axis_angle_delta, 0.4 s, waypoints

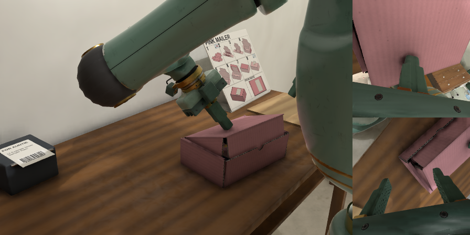R 281 -67 164, 15 40 -91, 16 89 42, 70. L 329 132 116, -33 -52 -79, 16 -85 50, 0. Base. Camera -317 619 463, 81 -44 -38, -48 -88 0

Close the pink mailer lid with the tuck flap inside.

right position: 0.0 0.0 0.0; rotation: -0.88 0.42 -0.21 0.1
left position: -0.5 0.1 -0.6; rotation: 0.32 0.65 -0.69 0.7
base: 0.0 0.0 0.0
